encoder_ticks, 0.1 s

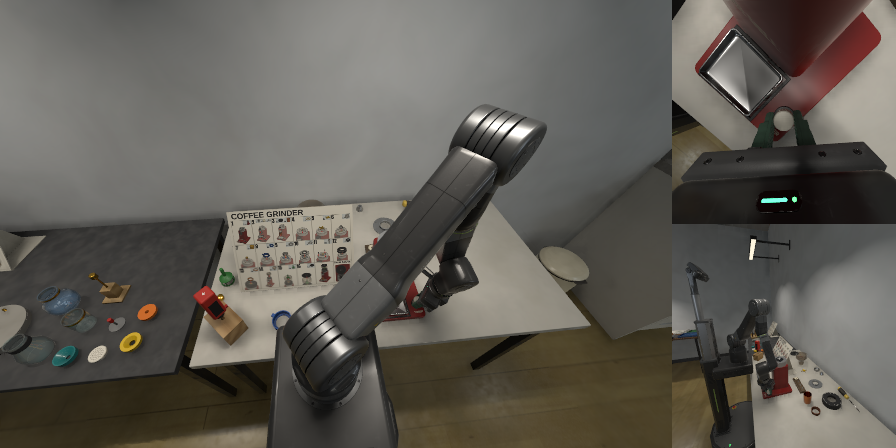R joints 58 58 101 31 29 -135, 260 -317 43, 17 20 -97, 76 -65 0, 26. Torso joints 535. Base. Camera -90 -9 816, 69 -6 -72, -8 -100 0
2703,2708,3196,2397,2379,508,26,535,0,0,2048

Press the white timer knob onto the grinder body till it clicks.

2702,2698,3199,2391,2384,516,16,535,0,0,2048
